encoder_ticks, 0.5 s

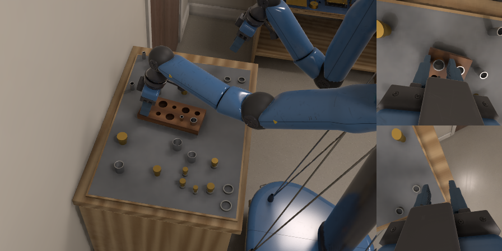R joints 25 -2 134 4 -113 -9, 411 -353 114, 33 -8 -94, -23 -97 0, 40. L joints -26 45 51 -6 -84 23, 672 -54 54, 23 -1 -97, -5 -100 -1, 36. Torso joints 697. Base. Camera 435 811 1070, 7 -62 -78, -99 -16 4
2333,2025,3577,2096,766,1944,40,1748,2563,2631,1984,1088,2313,36,697,0,0,2048

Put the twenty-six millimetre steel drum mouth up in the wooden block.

2332,2025,3578,2096,765,1944,40,1750,2543,2715,1985,1025,2301,29,697,0,0,2048
